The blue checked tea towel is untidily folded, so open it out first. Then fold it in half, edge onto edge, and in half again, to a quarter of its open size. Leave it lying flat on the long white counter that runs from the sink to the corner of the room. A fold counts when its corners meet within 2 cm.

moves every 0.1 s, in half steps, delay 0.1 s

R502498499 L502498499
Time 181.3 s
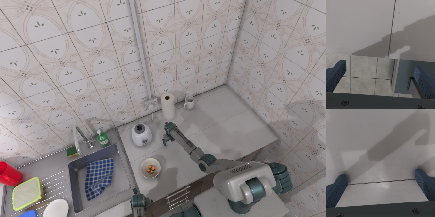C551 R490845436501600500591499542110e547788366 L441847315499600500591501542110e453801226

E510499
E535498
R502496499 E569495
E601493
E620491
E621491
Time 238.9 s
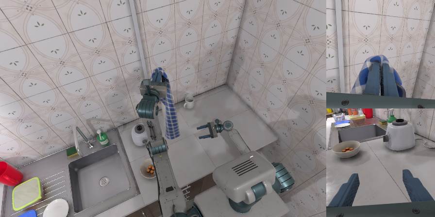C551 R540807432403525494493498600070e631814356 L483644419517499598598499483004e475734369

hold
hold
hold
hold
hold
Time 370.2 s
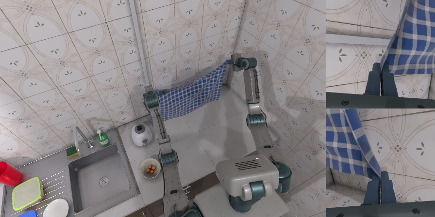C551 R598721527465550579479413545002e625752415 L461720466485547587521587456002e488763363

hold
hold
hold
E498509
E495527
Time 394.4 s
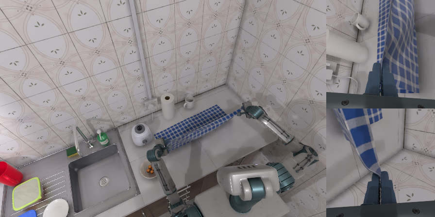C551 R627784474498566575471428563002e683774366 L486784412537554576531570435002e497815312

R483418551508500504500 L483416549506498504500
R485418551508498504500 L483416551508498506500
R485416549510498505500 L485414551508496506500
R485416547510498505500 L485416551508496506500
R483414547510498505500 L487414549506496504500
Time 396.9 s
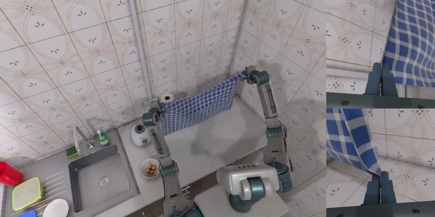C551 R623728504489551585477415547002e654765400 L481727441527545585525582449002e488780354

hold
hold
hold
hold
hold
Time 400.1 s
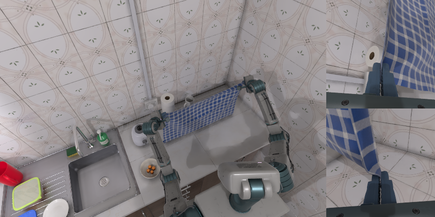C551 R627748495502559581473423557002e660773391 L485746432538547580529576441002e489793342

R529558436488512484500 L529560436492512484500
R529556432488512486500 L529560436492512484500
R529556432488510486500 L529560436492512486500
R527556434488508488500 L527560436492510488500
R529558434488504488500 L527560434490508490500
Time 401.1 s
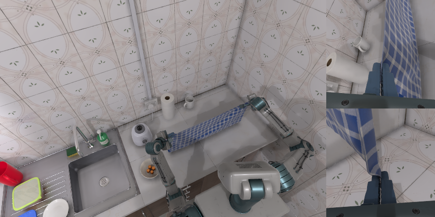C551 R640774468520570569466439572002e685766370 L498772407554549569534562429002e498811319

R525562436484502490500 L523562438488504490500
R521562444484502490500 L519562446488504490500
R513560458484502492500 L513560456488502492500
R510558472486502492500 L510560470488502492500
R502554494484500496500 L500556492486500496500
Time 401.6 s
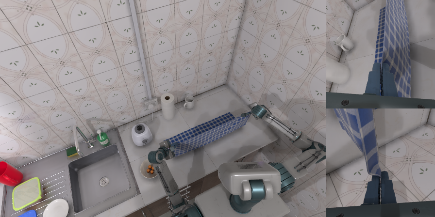C551 R643785460525574562464447577002e692761364 L501783398557551564536555424002e502817307

R492552514484496500500 L490552514484496500500
R481548540482494504500 L479550540482494504500
R471546558482494506500 L471548558480492506500
R465546569482494508500 L465548569480492506500
R461548571482494508500 L463548571480492508500
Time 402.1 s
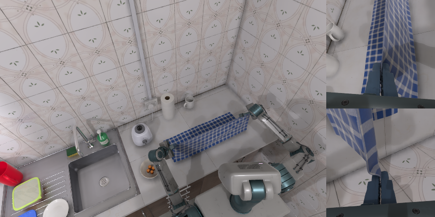C551 R640795467521582554463456582002e677779369 L498793406555559559538546419002e501816310

R463548567484494508500 L465548567478492508500
R467548563486494508500 L469550560478492510500
R471550558486494508500 L471552556476492510500
R471552558486494508500 L473554556476494510500
R473554556486494508500 L475556554476494510500
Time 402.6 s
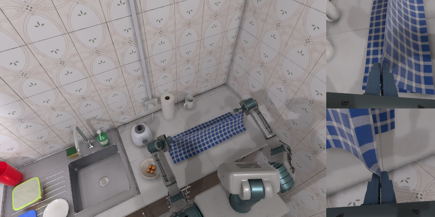C551 R634805480514588545462463585002e659789378 L492804418548571552539536415002e498811319

R473554554486494508500 L475556554476494510500
R475556548486494508500 L475560548476492510500
R477560544488494508500 L475562544476492510500
R481562538488496508500 L477564538476494510500
R483566536488496506500 L479566534476496510500
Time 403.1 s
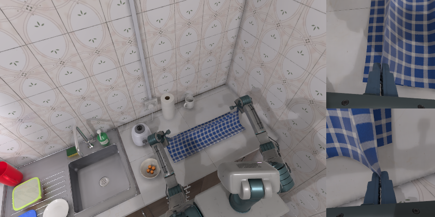C551 R629818491507593536460470587002e645790386 L486818429541582540541523412002e496806328

R485568534488498506500 L480570532476496510500
R484570532488496506500 L482570528476496510500
R486562526490498504500 L484562524480496508500
R488548518492498504500 L488550518484498508500
R492530508 L492532510
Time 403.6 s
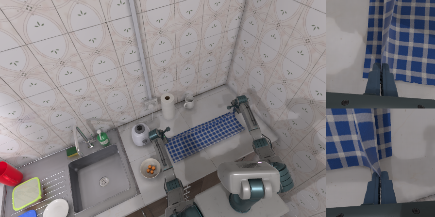C551 R627830497504596529460475588002e636788392 L484830434536589529542513410002e493801335

hold
R500502498
hold
hold
hold
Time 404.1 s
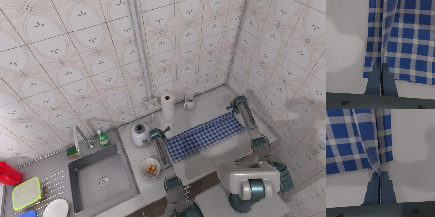C551 R626832497503596528460475588002e635788392 L483832435534590528542512410002e493800336

hold
hold
hold
R500494498
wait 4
E500502
E500510
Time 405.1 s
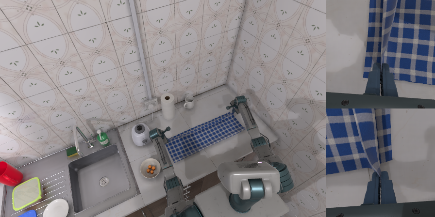C551 R626832497503596528460475588002e635788393 L483832435535590528542512410002e493800336

E500517
E500518
hold
hold
hold
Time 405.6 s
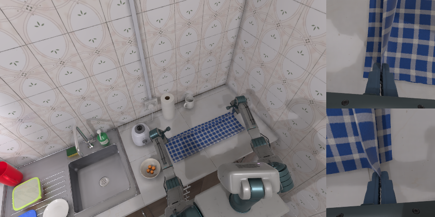C551 R626832497503596528460475588002e635788393 L483832435535590528542512410002e493800336

hold
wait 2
R500484494502500500500 L500484494502500498500
R504470488504500498500 L504470488506500496500
R508448480506502496500 L508450480510502494500
R512432472508502496500 L512434472516502494500
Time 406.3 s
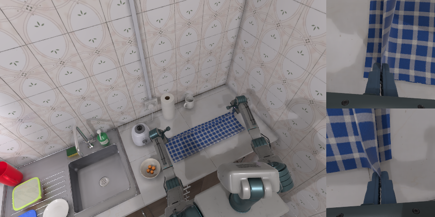C551 R627828496504595530460474588002e637788391 L484828434536588530542514410002e494801334

R513424466510502496500 L513424466518502492500
R515422462512502494500 L515420462520502492500
R517422462512502494500 L515422460520504492500
R517422462512504494500 L515424458522504492500
R517422460512504494500 L517422458522506490500
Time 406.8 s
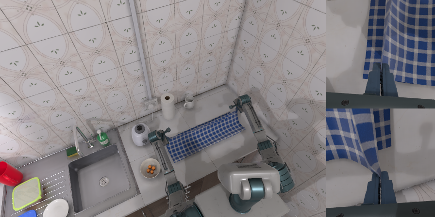C551 R630814490508592537460468586002e646789386 L487813427541581541541524412002e496805329

R517422456512504492500 L519422456524506490500
R519420450514504492500 L521420452524506490500
R521422448514506490500 L521422448524506490500
R521426444514506490500 L523426444524508490500
R523434442514506490500 L523434440524508488500
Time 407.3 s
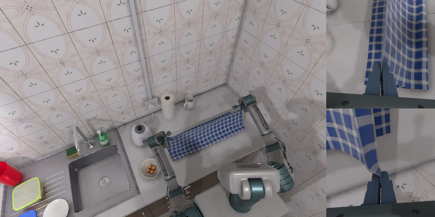C551 R635799480515588545461463584002e658787381 L491798418548571552539535415002e498809323

R525448436514506492500 L525446438524508490500
R529460432514506492500 L527458434524508490500
R533468419514506492500 L533468423520508490500
R539474409514506490500 L539474413518508490500
R541478405514506490500 L541482407516508490500
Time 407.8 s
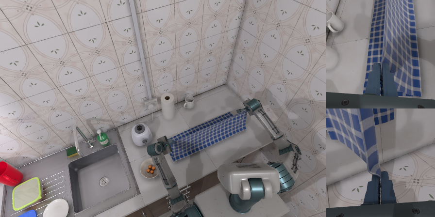C551 R641793467522582553462457582002e676779371 L498791404554560558538544419002e501815312

R539482407512506492500 L539486407516506492500
R531488428510504494500 L531490426512506494500
R519494452506504496500 L517494450508504494500
R504504490500500498500 L502504490500502498500
R490516526494498502500 L484516524492498500500
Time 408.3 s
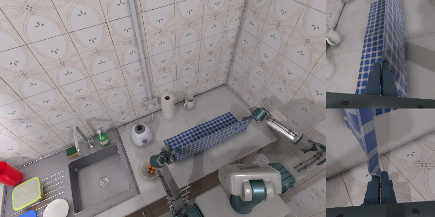C551 R646791456526578557463454581002e694759362 L503790394558555560537548421002e505819301

R477528558490496506500 L471526556488496504500
R469536576488496506500 L463536575484494506500
R463540583486494508500 L461540581482494506500
R461540579486494508500 L461542577480494508500
R461540571486494508500 L463542571480492510500
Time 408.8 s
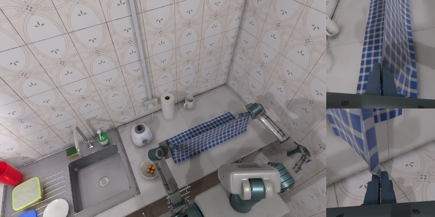C551 R640799471520585550462460583002e675781370 L496798408554563555538540417002e500815311

R465540565486494508500 L465542565478492512500
R467542563484492510500 L467544563476492512500
R469546562484492510500 L469546562476492512500
R471550562484492512500 L471550560474492512500
R471552558486494510500 L471554556476492512500
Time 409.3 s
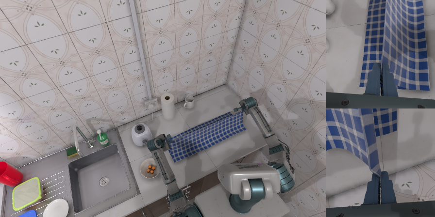C551 R634807482512590542461466585002e656788380 L491806420547574548540530413002e497810322

R475554552486496508500 L475556550476494512500
R477554546488496508500 L477560546478494512500
R479558542490496506500 L479562542478496510500
R481564540490496506500 L481568538480496510500
R483570538490498504500 L481572536480496510500
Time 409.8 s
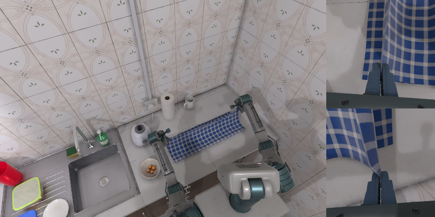C551 R630819492506594534460471587002e644789388 L486819429540584537541519411002e495804330

R483572534490498504500 L481576534480496510500
R484562528492498504500 L482566528482498508500
R488550520 L486552518486498506500
R492530510 L492532508
R496514502498500500500
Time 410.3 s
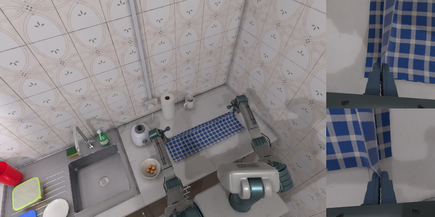C551 R627832498503596528459475588002e635787393 L483832435535589527542511410002e493800336

hold
R500496498500500500500
hold
hold
hold
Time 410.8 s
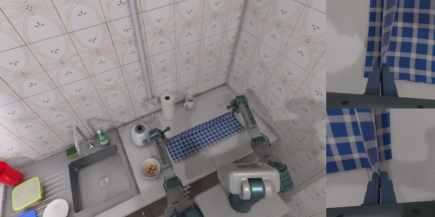C551 R627832498503596528459475588002e634787393 L483832435535590527542511410002e493800336

R502484490502500498500 L500486492504500500500
R504470482504502498500 L504472484508500498500
R508452472508502496500 L510452474512502496500
R513440464510502496500 L515438464516502494500
R515432458510502494500 L519430458520504492500
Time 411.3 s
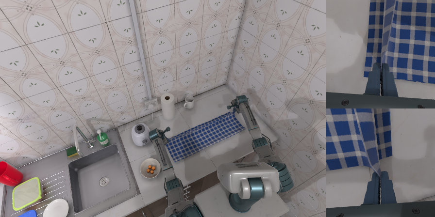C551 R628827495505595531460473588002e639789390 L484827433536588532542515410002e494802333

R517430454512502494500 L519430454522504492500
R517430452512504494500 L519432452522504490500
R517432450512504494500 L519434452522504490500
R517434448512504492500 L519436452522506490500
R519434446514504492500 L519436450524506490500
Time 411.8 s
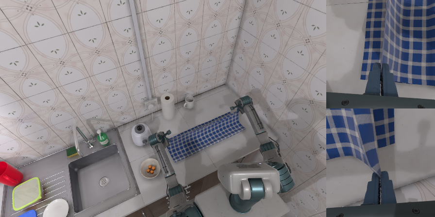C551 R632814487509592539460468586002e650790383 L488814424542580543541526412002e498808325

R521436444514504492500 L521436446524508490500
R523436442514506492500 L523436442524506490500
R523438440514506492500 L525438440524508490500
R525442438514506492500 L525440438524508488500
R527446436514506490500 L527444436524508490500
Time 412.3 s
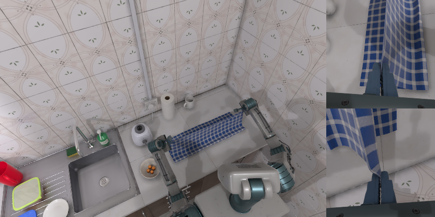C551 R636803476516587547462462584002e664787375 L493802414549569553539537416002e500813316

R533448431514506490500 L529446430522508490500
R535452423514506490500 L531448424520506490500
R539454417514506492500 L533452415518506490500
R539456415512506492500 L535456415516508492500
R535460419512506492500 L533460419514508492500
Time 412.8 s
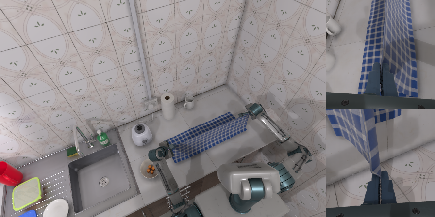C551 R643794462523581554462456582002e686772365 L500793400555558559538546420002e503817306

R523472440 L523472442510506494500
R511488466506502496500 L511488466
R498512502500500498500 L496514502498500498500
R488534530494498502500 L484534532492498502500
R477554550490498504500 L477552552488496506500
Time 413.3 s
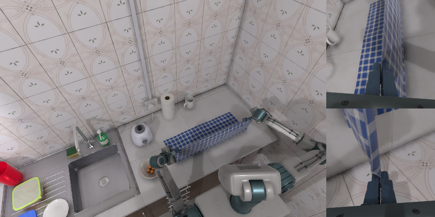C551 R645794458525579556462455581002e693761362 L502793395558556559537546420002e504819301

R471562560488496506500 L473560560486494508500
R469562558488496506500 L473562558484492508500
R469558556486494508500 L473558554482492508500
R471554552486494508500 L473556550480492508500
R471554552486494508500 L473558548478494510500
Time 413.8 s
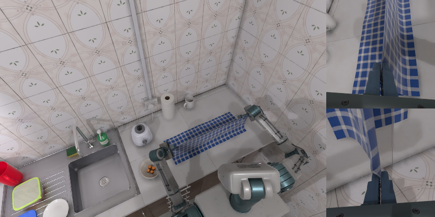C551 R640805468520585549462460584002e674784368 L497804406553565555539540417002e503816308

R473554554486494508500 L473560550478494510500
R473554554486494510500 L473560552478494510500
R473554554486494510500 L473558552478492510500
R473552552486494510500 L473558552478492510500
R473552550488494508500 L473558552478494510500
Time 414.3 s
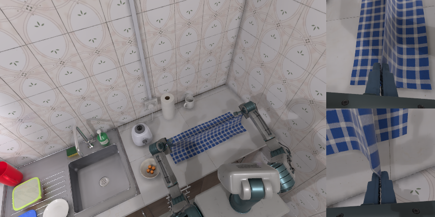C551 R635817480512591540461467586002e658791376 L491817418545576546540528413002e501813316

R475552550488496508500 L473556554478496510500
R473554552488496508500 L473554552478496510500
R473554554488496508500 L473552552476496510500
R473554554488496506500 L473552550476496512500
R475550550488496506500 L473550550478496512500
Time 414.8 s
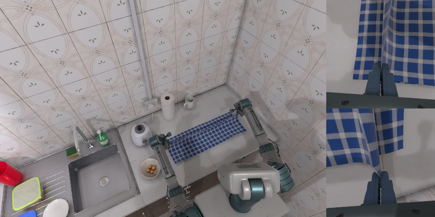C551 R630829491506594532460472587002e644792385 L486828428539585534541517410002e496806327

R477544542490498506500 L477542542480496510500
R482532532492498504500 L482534532484496508500
R490518518 L488520518
R494506508
hold
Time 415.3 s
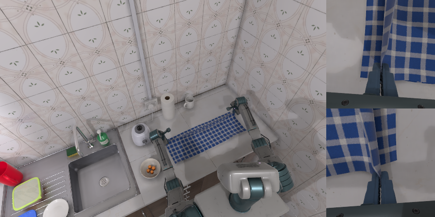C551 R627834497503596528459476588002e635788392 L483834434535590527542511410002e494801334

hold
hold
hold
hold
hold
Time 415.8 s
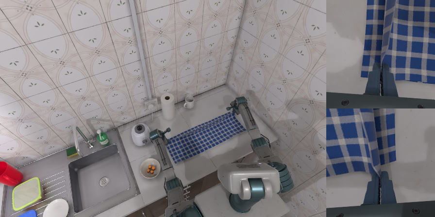C551 R627834497503596528459476588002e635788392 L483834434535590527542511410002e494801335

R500496496
hold
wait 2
R498500500498500500500 L498500500496500500500
R498502504496500498500 L496504502494500498500
R496508510494500496500 L496508504488500496500
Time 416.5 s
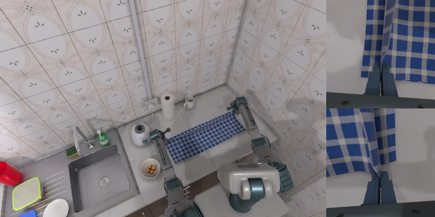C551 R627835497503596528460476588002e635788392 L483834434535590527542510410002e493800335

R494514512492500494500 L494514506484500496500
R492518514490500494500 L492516510482500496500
R490518514488500492500 L492518510480500496500
R492516516488500492500 L492516512480500496500
R492516516488500492500 L494516512480500494500
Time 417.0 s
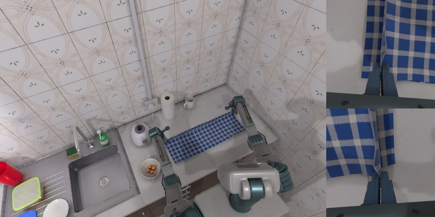C551 R626839500507598521459484590002e627783399 L482838436538591515542498409002e489794341

R492516516488500492500 L494514512480500494500
R494516514488500492500 L492514510480500496500
R494512510490500494500 L492510508482500496500
R494508506492500494500 L494508504486500498500
R496502502
